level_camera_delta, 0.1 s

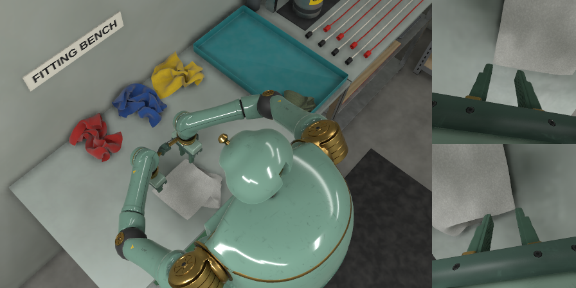R -99 1501 799, -4 100 -6, -73 1 69, 36. L -210 1503 681, 5 100 3, 73 -2 -68, 36. Base. Camera 2330, 1 87 49, 100 -1 0

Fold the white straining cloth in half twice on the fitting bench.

R512474507497501505500 L506487490500500502500 B500500500
